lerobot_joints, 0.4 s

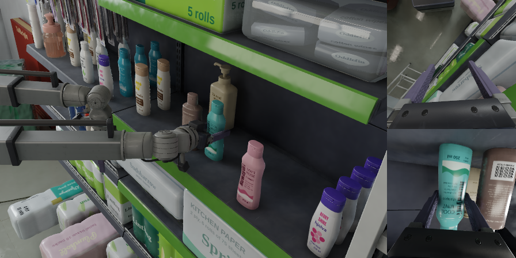R joints -8 220 227 70 -51 -77, 1016 140 1291, 53 81 -26, -84 55 0, 56. L joints 0 77 125 0 -90 0, 653 169 1115, 0 0 -100, 0 100 0, 80. Torso joints 864. Camera 1010 -786 1872, -6 84 -53, 100 9 3
{"right_j1.pos": -8.0, "right_j2.pos": 220.1, "right_j3.pos": 227.5, "right_j4.pos": 70.5, "right_j5.pos": -50.6, "right_j6.pos": -77.4, "right_grip.pos": 70, "left_j1.pos": -0.1, "left_j2.pos": 77.4, "left_j3.pos": 124.9, "left_j4.pos": 0.0, "left_j5.pos": -90.1, "left_j6.pos": 0.1, "left_grip.pos": 100, "t1.pos": 864.0}

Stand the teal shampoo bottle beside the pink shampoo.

{"right_j1.pos": -7.7, "right_j2.pos": 218.1, "right_j3.pos": 225.5, "right_j4.pos": 73.1, "right_j5.pos": -50.4, "right_j6.pos": -79.3, "right_grip.pos": 58, "left_j1.pos": -0.1, "left_j2.pos": 77.2, "left_j3.pos": 124.7, "left_j4.pos": 0.0, "left_j5.pos": -90.0, "left_j6.pos": 0.1, "left_grip.pos": 100, "t1.pos": 864.0}
